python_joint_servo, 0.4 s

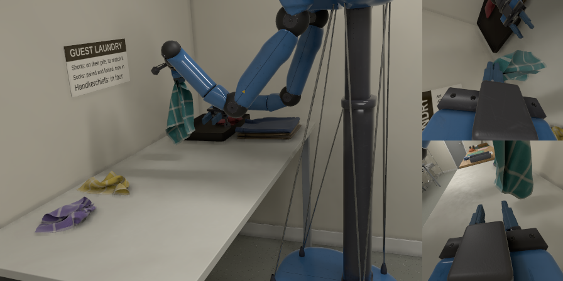R joints 8 13 77 78 -91 -90, 540 -58 145, 11 97 -21, 99 -11 0, 40. L joints 4 31 107 56 -108 -124, 594 75 362, 25 -77 -59, -33 51 -80, 2. Torso joints 728. Base. Camera -262 1768 601, 39 -88 -27, -92 -38 -8
right.servo_j([0.134, 0.236, 1.341, 1.360, -1.592, -1.568])
right.gripper.move(0.040)
left.servo_j([0.069, 0.547, 1.867, 0.972, -1.887, -2.159])
left.gripper.move(0.002)
torso.move(0.728)
base.move(0.000, 0.000, 0.000)

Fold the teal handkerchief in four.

right.servo_j([0.118, 0.334, 1.192, 1.359, -1.644, -1.629])
left.servo_j([0.074, 0.580, 1.795, 1.022, -1.925, -2.234])
left.gripper.move(0.000)
